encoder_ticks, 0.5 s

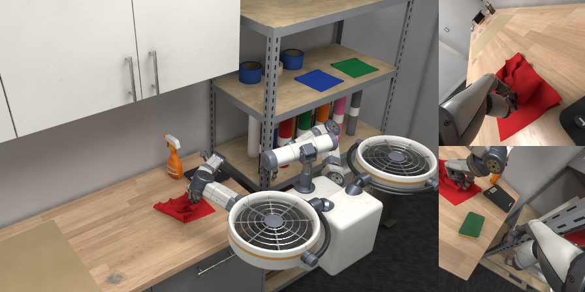R joints 115 41 -76 140 89 -99 96, 317 -71 1060, 0 0 -100, 100 5 0, 32, tips 15 24 125, 23 70 126, 6 70 125, -10 40 66, -22 39 60. L joints 109 28 -116 87 84 -102 138, 489 205 941, 0 -1 -100, -9 -100 1, 0, tips 15 -36 125, 26 -48 125, 6 -51 126, -10 -43 56, -22 -42 51. Torso joints 529. Camera -921 1076 2326, 68 -48 -55, -58 -81 0
3362,2512,1181,3641,3057,921,3137,32,15,24,125,23,70,126,6,70,125,-10,40,66,-22,39,60,3283,2363,730,3037,3001,884,3622,0,15,-36,125,26,-48,125,6,-51,126,-10,-43,56,-22,-42,51,529

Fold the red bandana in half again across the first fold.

3362,2512,1181,3641,3057,921,3137,32,15,23,124,23,70,126,6,70,125,-10,40,65,-21,39,59,3284,2363,730,3037,3001,884,3622,0,19,-68,111,19,-34,118,5,-37,117,-10,-42,56,-22,-42,51,529
